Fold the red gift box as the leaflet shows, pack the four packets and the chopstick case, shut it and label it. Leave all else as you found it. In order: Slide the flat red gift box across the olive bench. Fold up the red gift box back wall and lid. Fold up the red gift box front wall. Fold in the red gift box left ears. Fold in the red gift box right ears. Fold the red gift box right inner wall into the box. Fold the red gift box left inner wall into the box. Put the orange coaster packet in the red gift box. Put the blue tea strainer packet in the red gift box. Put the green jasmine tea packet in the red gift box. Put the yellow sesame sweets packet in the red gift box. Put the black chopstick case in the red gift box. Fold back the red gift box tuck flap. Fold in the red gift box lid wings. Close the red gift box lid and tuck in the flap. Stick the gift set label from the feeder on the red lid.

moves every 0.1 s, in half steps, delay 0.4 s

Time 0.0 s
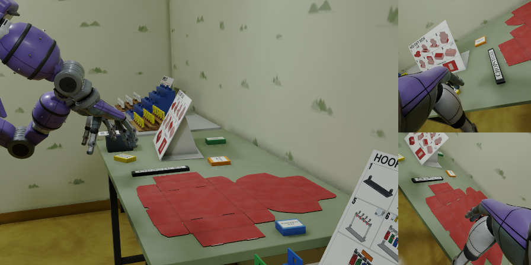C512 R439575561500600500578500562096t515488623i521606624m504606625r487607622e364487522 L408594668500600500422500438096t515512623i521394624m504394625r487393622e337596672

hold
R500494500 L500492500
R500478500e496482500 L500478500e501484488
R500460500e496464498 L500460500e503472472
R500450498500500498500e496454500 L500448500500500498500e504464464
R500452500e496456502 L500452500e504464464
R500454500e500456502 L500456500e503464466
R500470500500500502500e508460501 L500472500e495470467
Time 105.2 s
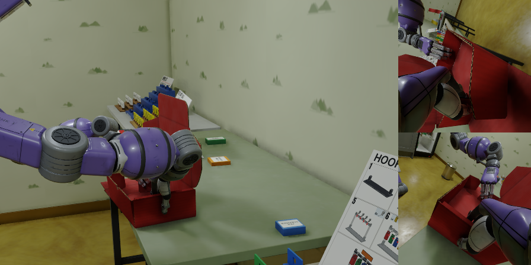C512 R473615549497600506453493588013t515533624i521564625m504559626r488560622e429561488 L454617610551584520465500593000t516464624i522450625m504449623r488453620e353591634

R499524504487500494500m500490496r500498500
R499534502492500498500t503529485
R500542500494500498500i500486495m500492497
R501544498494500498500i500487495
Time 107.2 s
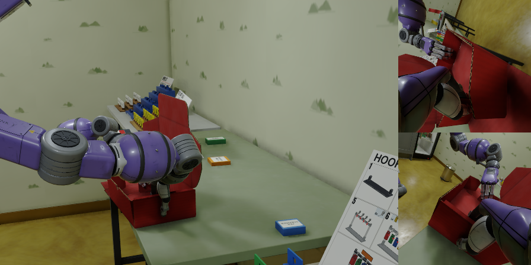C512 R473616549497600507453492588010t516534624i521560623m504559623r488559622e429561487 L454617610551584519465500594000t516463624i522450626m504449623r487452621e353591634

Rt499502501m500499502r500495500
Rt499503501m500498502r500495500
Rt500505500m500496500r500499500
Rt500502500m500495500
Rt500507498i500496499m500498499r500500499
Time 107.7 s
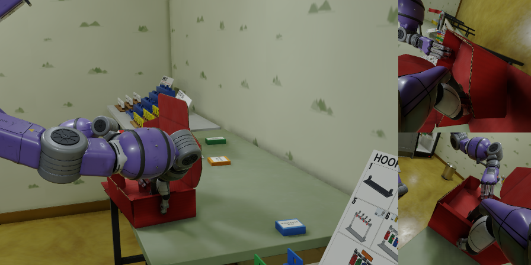C512 R473615549497600507453493588012t516534624i521563624m504559624r488558622e429561487 L454617610551584519465500594000t516463624i522450626m504449623r487452621e353591634

Rt502521492i500488497m501494497r500499499
Rt504532484i499482494m501491495r500497498
R499500502498500499500t504534482i499483494m501489494r501494498
R499502504489500495500m500487494r501493497
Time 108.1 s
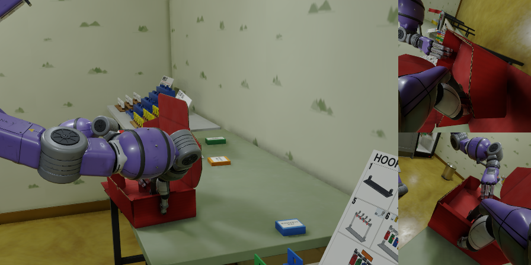C512 R473615549497600507453493588011t515536625i521567625m504557626r487557622e429561487 L454617610551584519465500594000t516463624i522450626m504449623r487452621e353591634

R500502506479500487500
R500508506473502486500
R502512507473502486500 Lt502485494
R503520505482502490500
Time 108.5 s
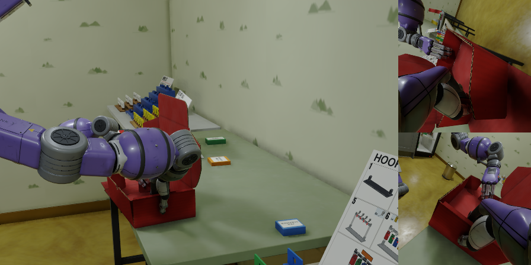C512 R473616549498600503452496588003t516540624i520559623m504557625r487556622e429561487 L454617610551584520465500594000t516463624i522450626m504449623r487452621e353591634

R501526502491500495500t504534482i500489496r501496499
R500534500494500498500
R502542501494502498500i500490496m501491496r500498499
R501548498492502500500
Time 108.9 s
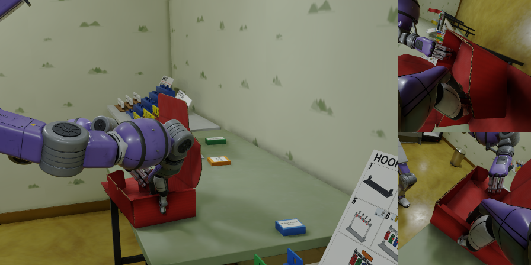C512 R473616550508599487453515587003t516538624i520557623m503556624r488555621e430558489 L454617611551584520465500593000t515463624i522450626m504449623r487452621e353591634

R499546498
R497540495496500501500
hold
hold
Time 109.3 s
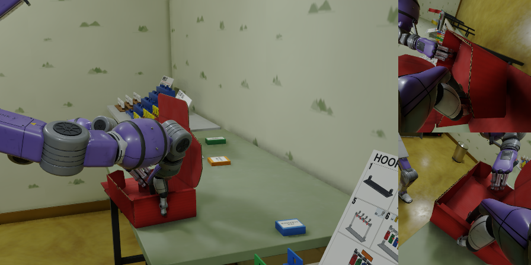C512 R473618550510598484454519587003t517537624i521556622m503555623r488554620e430558490 L454617610551584520465500593000t515463624i522450626m504449623r487452621e353591634

R501524498501500504500t502528488i499493498m501493498
R500516500505500506500t500510497i500498499m500498499r500499500
R502510501506500506500t500499500i500501500m500501500r500501500
R502504501508500507500t500499500r500502500
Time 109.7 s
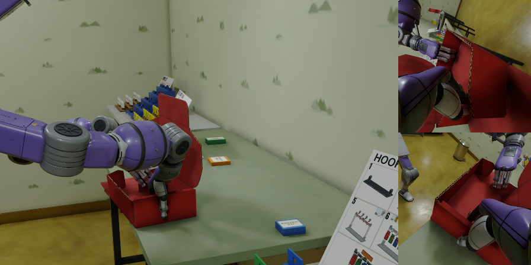C512 R473620550511598483453520586003t517537624i521555622m503555623r488554620e430559490 L454617610551584520465500593000t515463624i522450626m504449623r487452621e353591634

R502492501510498507500t500499499i500502500m500502500r500503500
R500480500511498505500t500499499i500502500m500503500r500503500
R500470500511500505500t499495499i500507501m500507500r500508500 Li499507497r501503499
R502466499511500505500t499488499i500514502m500512501r500510501
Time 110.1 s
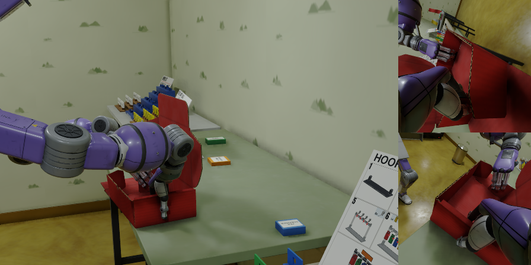C512 R473620550508599487452515587006t517535625i521556622m503555623r488554620e430559490 L454617610551584519465500594000t515463624i522450626m504449623r487452621e353591634

R503478497507500504500t498488500i500513503r500511501
Rt499494500i500508502m501507501r500508501
R500502500t500500501i500501501
Rt500502500i500498500
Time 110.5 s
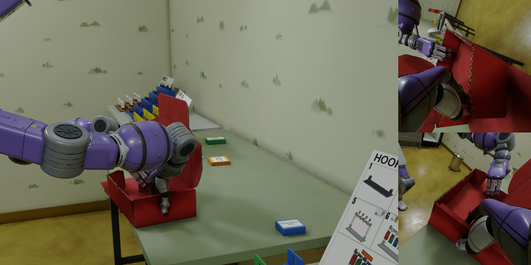C512 R473614551503600496451505587020t516529624i521564623m503563624r488562620e430559489 L454617610551584519465500594000t516464624i521450625m504449623r488452621e353591634

R500496500
R499476496502504501500
R500454492503506503500
R507448485505508504500 Li499505498r500502499
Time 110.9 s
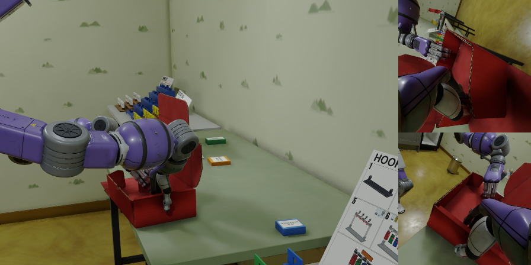C512 R473613550502600497451504587032t515523625i521571625m504570625r488570621e430558489 L454617610551584520465500594000t515464624i521451625m504449623r488453621e353591634

R510456480504508501500
R513476477502506501500
R514496481501506502500
R509512490
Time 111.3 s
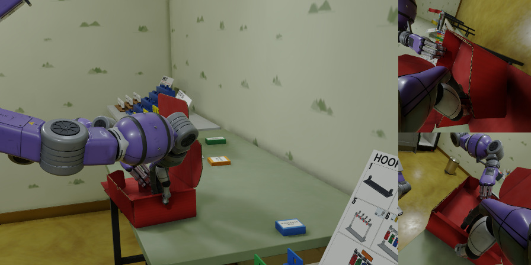C512 R474605549501600499455501589031t515524624i521570625m504570625r488570621e430556485 L454617610551584520465500594000t515464624i521451625m504449623r488453621e353591634

R505516497
R502520499
R501526496m500501501
hold
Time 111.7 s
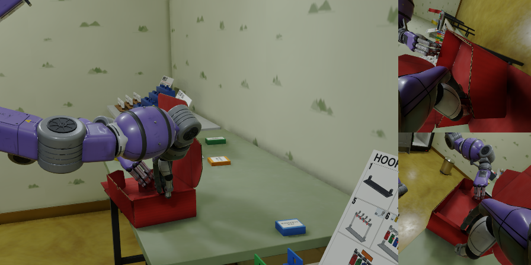C512 R476602545500600501458499591031t515524624i521570625m504570625r488570621e430555482 L454617610551584520465500594000t515464624i521451625m504449623r488453621e353591634

hold
R502528494i500501501m499502502
R502530494494500498500m499503502
R504534493i499502502
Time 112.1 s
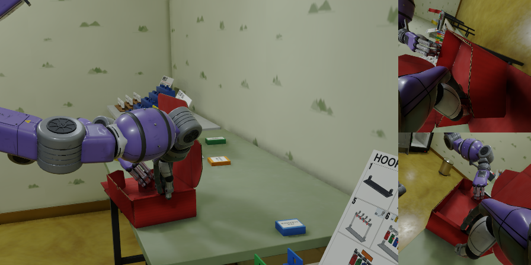C512 R476603545500600502458498591030t515524624i521569624m504568624r488570621e430555483 L454617610551584520465500594000t515464624i521451625m504449623r487452621e353591634

R504538493
R504542493m500505502
R504546493m500505502
Ri500503502
Rm500506503
hold
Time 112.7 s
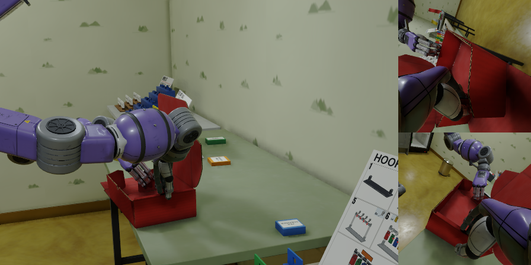C512 R476603545500600503458497591030t515524624i521569625m504568625r488570621e430555483 L454617611551584520465500593000t515464624i521451625m504449623r487452621e353591634

R504546493m500507503
R504544493t500502500i500502501m500501502r500498500
R506532495t500503500i500498500m500500501r500493500
R505518497t501512497i499493498m500497499
R502504499492500498500t502521494i499488497m500495498
R499492502t502521493i499486496m500495498
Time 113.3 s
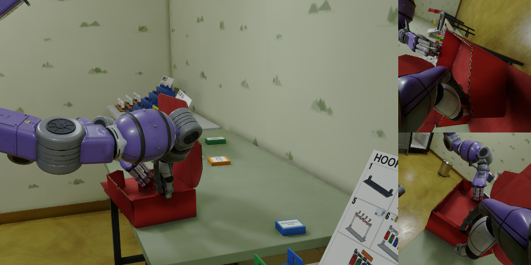C512 R476603545499600504458496591030t515524624i521569625m504568625r488570621e430555483 L454617611551583520465500593000t515464624i521451625m504449623r487452621e353591634

R488496513497496497500t501511496i500490497
R478510523497492497500t498484505i501507502m500504502r500504500
R481542521496490499500
R490564512494492498500i500508503
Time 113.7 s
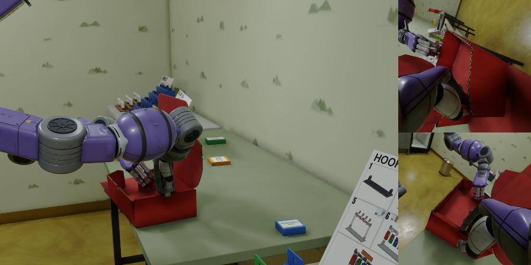C512 R476603545499600501458499591009t517539620i521563624m504564624r488563621e431554483 L454617610551584519465500594000t515464624i521451625m504449623r487451621e353591634

R497570503495494496500 Li500504498r501505498
R501562498495496496500
R502552501493498496500
R501546502493500496500
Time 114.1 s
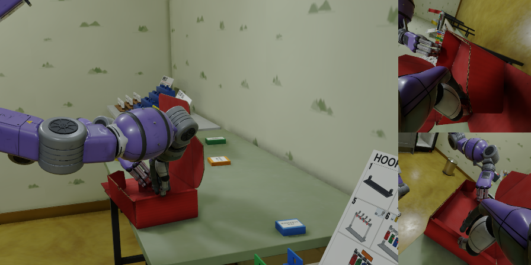C512 R473607549501600499453501588021t515530624i521566625m504567625r488567621e430557485 L454617610551584519465500594000t515464624i521451625m504449623r487451621e353591634

R499526502495500496500
hold
hold
Rt500503500i500497500m500497500r500498500
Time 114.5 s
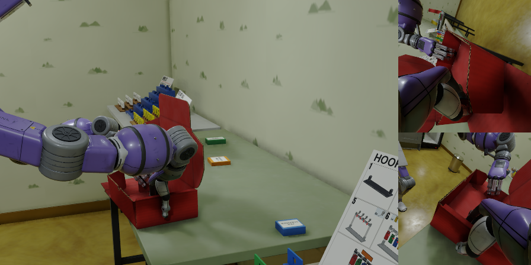C512 R473620549504600494451507587025t515527624i521567626m504567625r488567621e429561489 L454617610551584519465500594000t515464624i521451625m504449623r487452621e353591634

Rt500505500i500495500m500495500r500496500
Rt500505500i500494500m500495500
Rt500504500i500494500m500495500r500496500
Rt500499500i500494500m500495500r500496500
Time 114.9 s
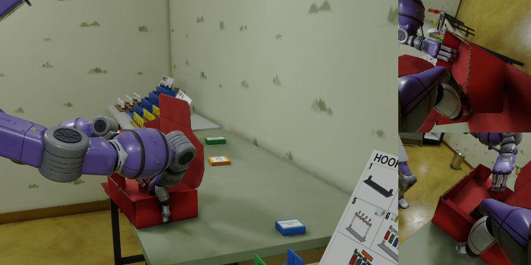C512 R473622549505600493451509587024t515527624i521566626m504567625r488567621e429561489 L454617610551584519465500594000t515464624i521451625m504449623r487451621e353591634

Ri500493500m500495500r500496500
R502504499501500502500i500493500m500495500r500496500
R503502497510500507500i500493499m500495500r500496500 Lr502506497
R504500495522500511500i500494499m500495500r500496500
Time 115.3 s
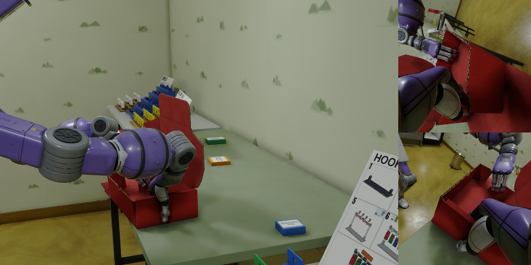C512 R473622549505600493451509587014t515531625i521560626m504560625r488562621e429561489 L454617610551584519465500594000t515464624i521451625m504449623r487451621e353591634

R504498495529500515500t500502500i500497499m500499500r500495500
R504498495530500518500t501515496i499490496m500498498r500491500 Lr501505497
R504498495530500518500t503527490i499483492m500494496
R501498496528500517500t504535484i498479489m500491495
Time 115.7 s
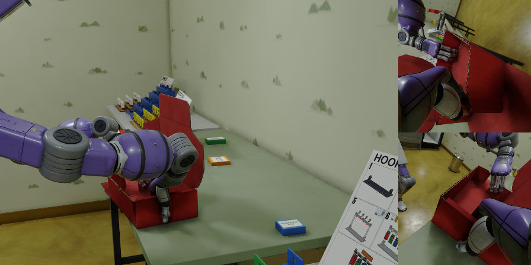C512 R473622549500600501451500587009t515529624i521554626m504554626r488557621e429562490 L454617610551584519465500594000t515464624i521451625m504449623r488452621e353591634

R501500498517500512500r501494497 Lr501504498
R500500500507500504500i492478489r502493497
hold
hold
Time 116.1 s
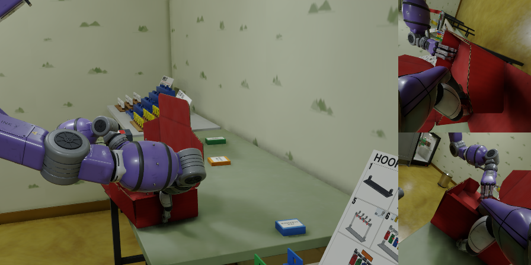C512 R473621549488597523453474584004t517533624i526552625m504552624r487551622e428564495 L454617610551584519465500594000t515464624i521451625m504449623r488451621e353591634

hold
hold
R498496501
R498494501
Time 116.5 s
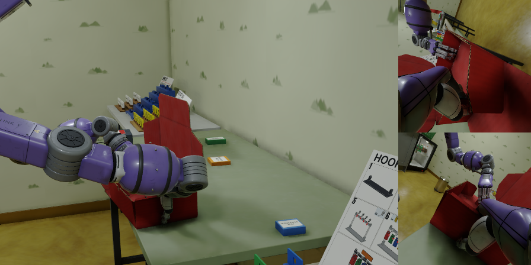C512 R473622549486596524453472584003t516533624i522552626m503551624r488550622e428563497 L454617610551584519465500594000t515464624i521451625m504449623r488451621e353591634

hold
hold
hold
R498498501493500496500
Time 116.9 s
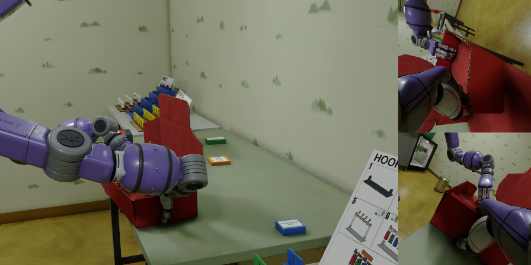C512 R473621549486596524453473584004t516533624i522551626m503551624r488550622e428563496 L454617610551584519465500594000t515464624i521451625m504449623r489451621e353591634

R497500503483500488500t501534484r501493496
R496502505479500485500
R498502506477500487500
R499502504475500486500
R499502504475500486500
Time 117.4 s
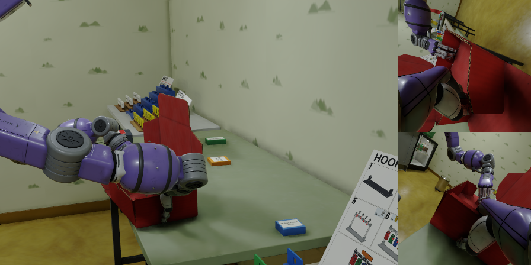C512 R473621549489598519452479585003t516533624i522552626m503551624r488550622e428563492 L454617610551584519465500594000t515464624i521451625m504449623r489452621e353591634

R499504504475500486500
R501504504476500484500
R499502502485500489500
Rt502535483m501495498r501495497
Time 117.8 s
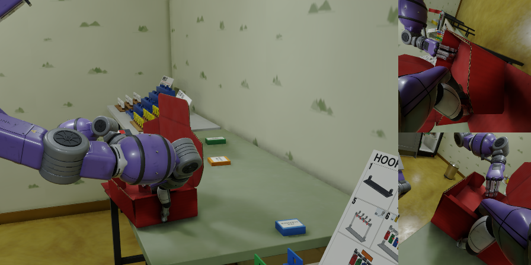C512 R473621549500600501451499587003t516533624i522551625m503551623r488549622e429562490 L454617610551584519465500594000t515464624i521451625m504449623r489452621e353591634

hold
hold
R502506499t502536483i497480490m501496498r500497498
R502510499
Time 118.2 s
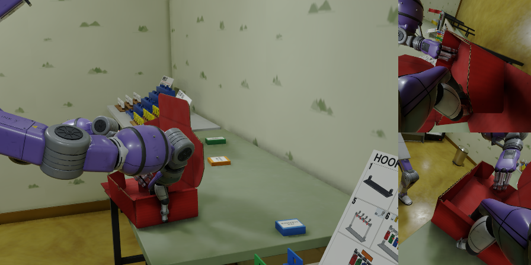C512 R473622550508599487451515586003t516532624i522550625m504550623r488548621e429560490 L454617610551584519465500594000t515464624i521451625m504449623r489451621e353591634

R502512499 Lt504484495r500504498
R502516499
hold
R502516499
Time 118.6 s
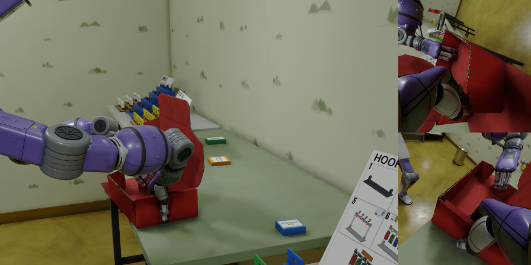C512 R473622550507599488451515586003t515532624i522550625m504550623r488548621e429560490 L454617610551584519465500594000t515464624i521451625m504449623r489451621e353591634

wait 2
R502510499500498500500t500519494i499490496m500499500r500499499
R503502497502498501500t500501500i500499500m500499500r500500501
R503492497504500501500t500499500i500501500m500501500r500501500
R504480495505500504500t500499500i500502500m500502500r500502500
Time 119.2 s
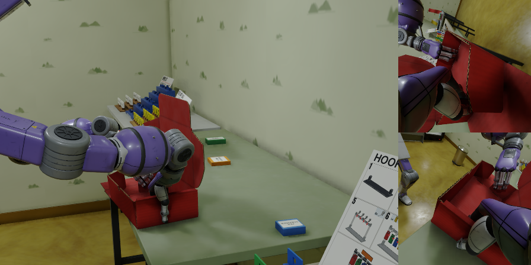C512 R473622550507599488452514586003t515531624i521550625m505550623r488548620e429560491 L454617610551584519465500594000t515464624i521451625m504449623r488451621e353591634

R504462495509500505500t500499499i500502499m500502499r500503500
R504448495511500505500t500498499i500502499m500503499r500503500
R504438495511502505500t500494499i500511499m500510500r500512500
R503434497509504505500t500491500i499518499m500516501r500516500
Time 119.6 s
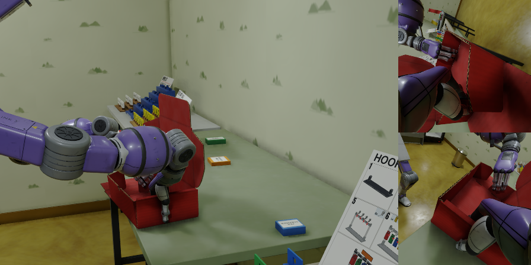C512 R473620549505599491451510586008t515529625i522552626m505552624r487550621e430560490 L454617610551584519465500594000t516464624i521451625m504449623r488451621e353591634

R509442492505508504500t500494501i499515501r500512500
R513454485503508503500t500499501i499507501m499508502r500509501
R517478480501508502500m499503501
R517500480502506501500t500502500
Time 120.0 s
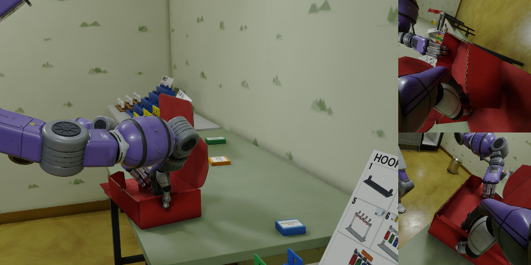C512 R474608548502600499452502588023t515524624i522563625m505562624r487561621e430556486 L454617610551584519465500594000t516464624i521451625m504449623r488451621e353591634

R510514488
R504518495r500501500
R500516500
R501518498
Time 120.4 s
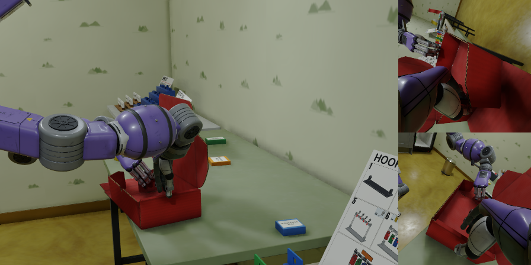C512 R477602545500600500457500590032t515523625i521570626m504570625r487570622e431554483 L454617610551584519465500594000t516464624i521451625m504449623r488451621e353591634

R501522496
R500520494
hold
R501506496
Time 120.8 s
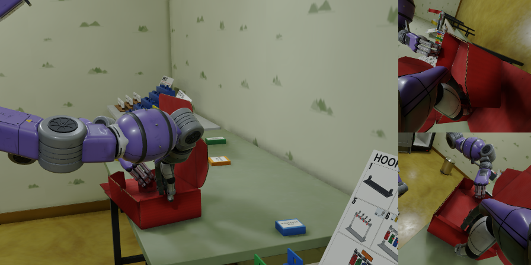C512 R477605544500600501457499590033t515523625i521571626m504571625r487571622e430555483 L454617610551584519465500594000t515464624i521451625m504449623r488450621e353591634

Ri500498499r500498499
Rm501498500
R501504498t500504500m500499500r500499500 Lr501506497
R500508508501490502500t500506500i500501500
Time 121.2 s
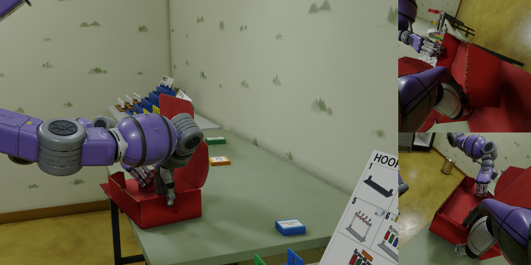C512 R477607544500600501457499590033t515523625i521571626m504571626r487572622e430556483 L454617610551584519465500594000t515464624i521451625m504449623r488450621e353591634

R497514518505482504500
R498520520509484505500t500501499i500500501m500499499
R498528512511492505500t500509497i500494499m500496499r500498500
R500534506512496508500t499502500i500498500m500497500r500497500
R501534502510498507500i500495500m500496501r500494500
R501522502507500504500m500496500r500495500
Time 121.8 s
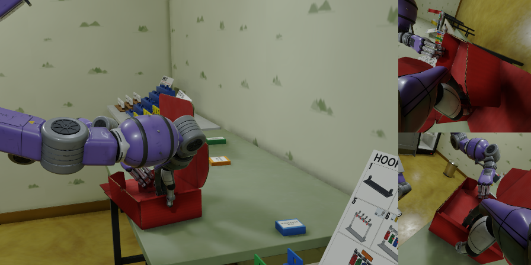C512 R477608546499600503451497587028t516528625i521571625m504571626r487571622e431556488 L454617610551584519465500594000t515464624i521451625m504449623r488450621e353591634

Ri500495500m500496500
Rt501512496i500494498m500496498
Rt501500500i500499500m500499500
R500500500t500498500
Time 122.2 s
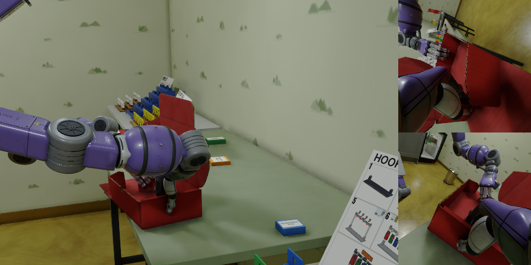C512 R476615548493599512448486584021t515531624i521567625m504566626r487566622e430559496 L454617610551584519465500594000t516464624i521451625m504449623r488450621e353591634

Rt500494502
Rt500497501i500496500m500496500r500495500
Ri500495500m500495500
Ri500495500m500495500r500494500
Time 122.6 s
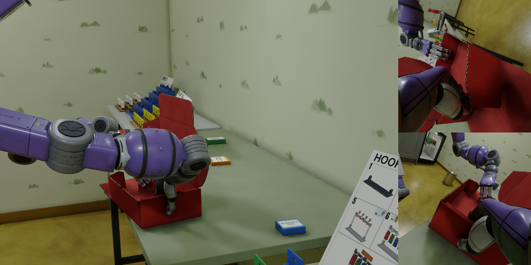C512 R476616548493599512448486584012t515535623i521561624m504562624r487564622e430559496 L454617610551584519465500594000t516464624i521451625m504449623r488451621e353591634

Ri500495500m500495500r500494500
Ri500495500m500495500r500494500
Ri500498500m500495500r500494500
Rt500505499i500497499m500499499r500495500
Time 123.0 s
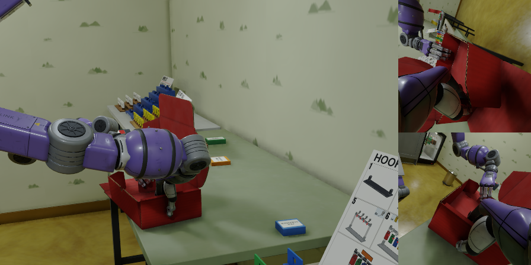C512 R476616548493599512448486584015t515530625i521559625m504559625r487560622e430559496 L454617610551584519465500594000t516464624i521451625m504449623r488451621e353591634

Rt501516496i499492497m501497498r501497499
Rt503527489i499485493m501494496r501494497
Rt504533484i499480490m501491495r501493497
Rm500491495r501493497
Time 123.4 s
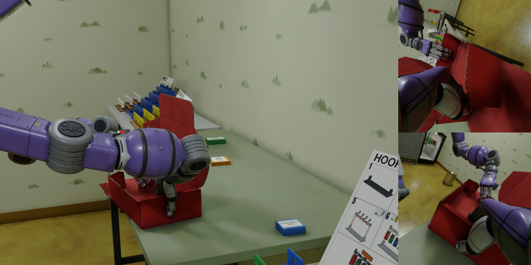C512 R476616548493599512448486584011t515530625i521556626m504555626r487554622e430559496 L454617610551584519465500594000t516464624i521451625m504449623r488451621e353591634

Rt504531485i499480490m500490495
R502502501493500496500r502492497
R499504502482502490500
R498506501474502484500m501491496r501493497
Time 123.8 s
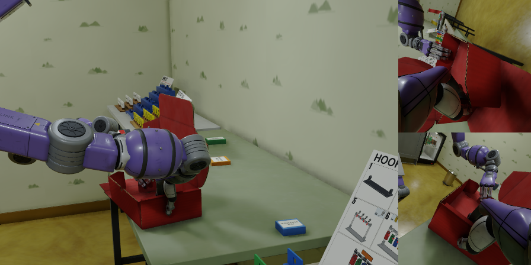C512 R476616548493599512448486584003t515536623i519554625m505554624r487553622e430559496 L454617610551584519465500594000t516464624i521451625m504449623r488451621e353591634

R498510499470502482500
R499516498474500484500
R501524496480500490500
R502530492487502494500t503533484i498482492
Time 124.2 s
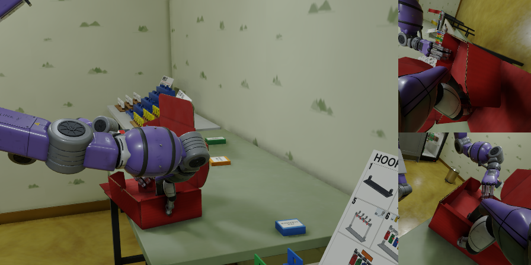C512 R476616548498600504448496585003t516536623i522554625m504553624r488552622e430558493 L454617610551584519465500594000t516464624i521451625m504449623r488451621e353591634

R503538490491502495500
R506544487490502497500
R506550487490502497500
R507548485
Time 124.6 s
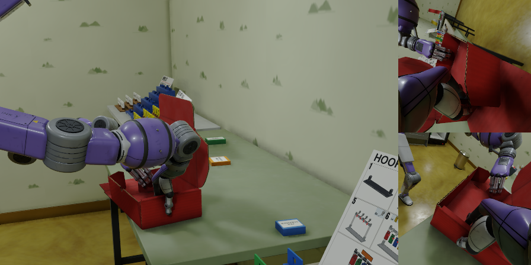C512 R476616549508599488448514584003t516534624i522553624m504552623r487550621e431557493 L454617610551584519465500594000t515464624i521451625m504449623r487450621e353591634

R507542485
hold
Lt503484494r501507496
hold
